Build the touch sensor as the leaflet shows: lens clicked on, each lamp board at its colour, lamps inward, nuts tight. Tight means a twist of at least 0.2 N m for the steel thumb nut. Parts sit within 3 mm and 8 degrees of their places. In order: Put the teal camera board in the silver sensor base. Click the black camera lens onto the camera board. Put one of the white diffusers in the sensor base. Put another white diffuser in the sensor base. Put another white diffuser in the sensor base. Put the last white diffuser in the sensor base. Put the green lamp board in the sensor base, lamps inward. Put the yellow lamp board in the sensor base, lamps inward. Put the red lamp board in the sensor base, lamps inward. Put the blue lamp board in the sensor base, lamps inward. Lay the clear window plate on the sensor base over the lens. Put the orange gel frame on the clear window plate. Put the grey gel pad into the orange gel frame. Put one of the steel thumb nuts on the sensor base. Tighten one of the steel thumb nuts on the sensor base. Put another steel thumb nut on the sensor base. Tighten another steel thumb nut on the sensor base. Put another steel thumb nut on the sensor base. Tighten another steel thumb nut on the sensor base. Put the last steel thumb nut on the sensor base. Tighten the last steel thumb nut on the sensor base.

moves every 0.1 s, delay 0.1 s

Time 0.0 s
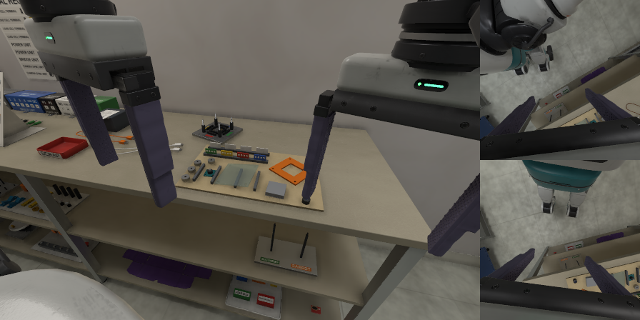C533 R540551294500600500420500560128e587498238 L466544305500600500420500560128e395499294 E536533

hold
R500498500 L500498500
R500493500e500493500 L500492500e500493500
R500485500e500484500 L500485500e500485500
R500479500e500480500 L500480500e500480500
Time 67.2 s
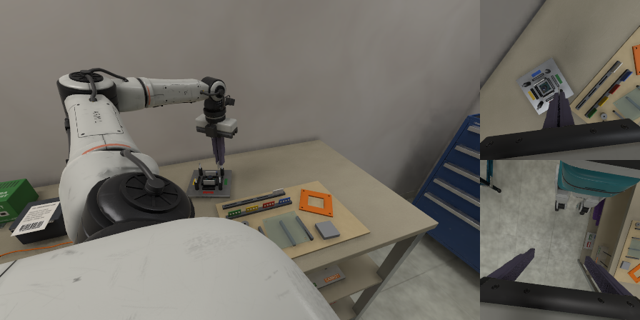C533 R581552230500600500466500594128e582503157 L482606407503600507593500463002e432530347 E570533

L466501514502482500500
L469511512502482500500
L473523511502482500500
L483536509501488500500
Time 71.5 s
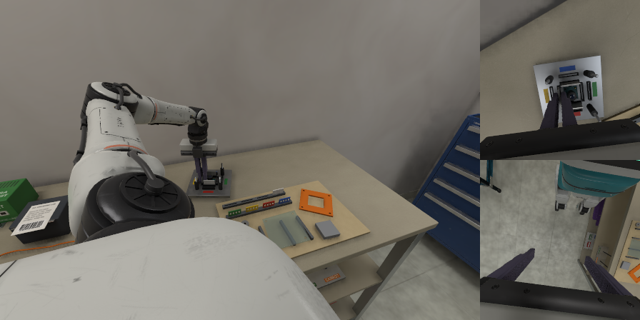C533 R581551230500600500466500594128e582503158 L464631414500600500600500499008e437535351 E570533

L500480500
L502464500
L507457500500503500505
L514459498500510500500e496497497
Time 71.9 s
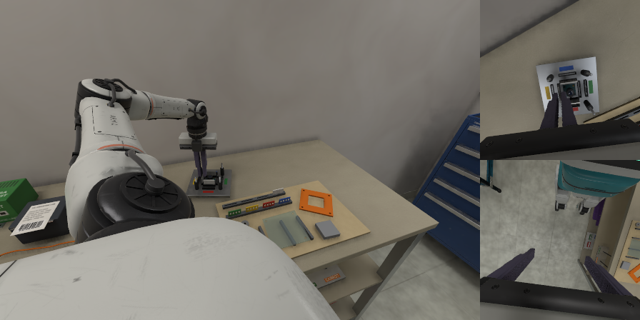C533 R581551230500600500466500594128e582502157 L465622414500600500600500499008e435533349 E570533

L524471495500515500500
L534486491500517500500
L540496489499518500500
L542499490499518500500
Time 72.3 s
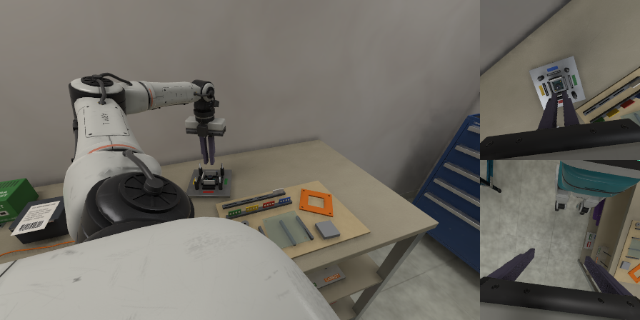C533 R581551230500600500466500594128e582502157 L475609412500600501598500479013e435532349 E570533

L543499490500518500500
L544500490500518500500
L544501489500517500500
L543502488500517499500
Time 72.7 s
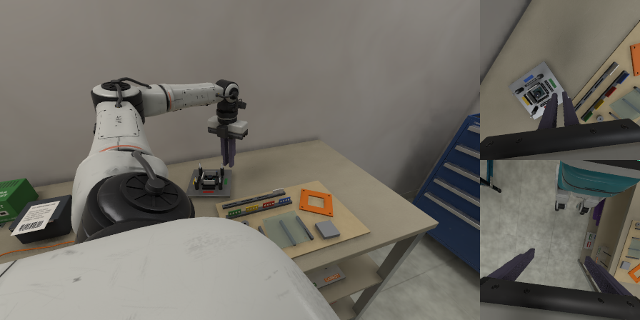C533 R581551230500600500466500594128e582502157 L494609407500600500588500453013e442536353 E570533

L542502488500518499500
L542501489500518500500
L543500490500518500500
L544500491500518500500
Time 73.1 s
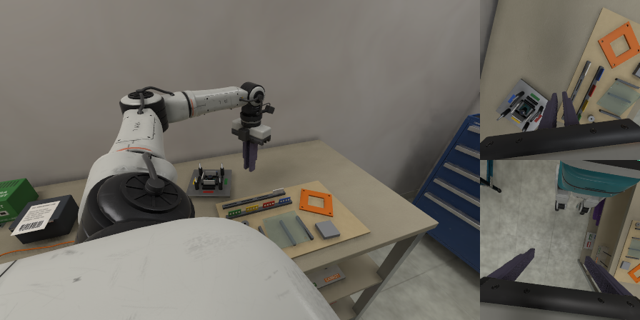C533 R581551230500600500466500594128e582503157 L513609402500600500572500431013e452542358 E570533

L542505491500518500500
L538514492500517500500e530510505
L530523493500517500500
L520529495500516499500
